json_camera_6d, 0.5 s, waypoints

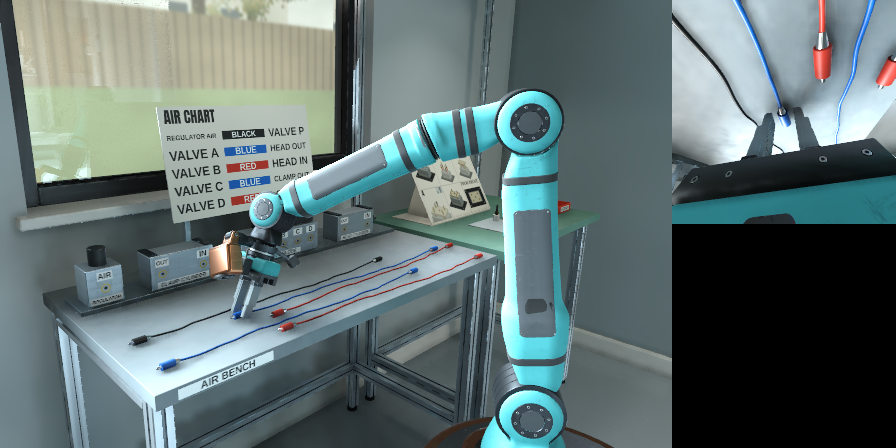R -206 188 1129, -31 95 -5, 69 19 -70, 28. Camera 483, 1 -97 -25
{"arm": {"position": [-0.206, 0.188, 1.129], "rotation": [0.660, 0.245, 0.710, 0.686, 0.187, -0.703], "gripper": 0.028}}

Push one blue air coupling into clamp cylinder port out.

{"arm": {"position": [-0.206, 0.184, 1.127], "rotation": [0.666, 0.246, 0.704, 0.680, 0.187, -0.709], "gripper": 0.000}}
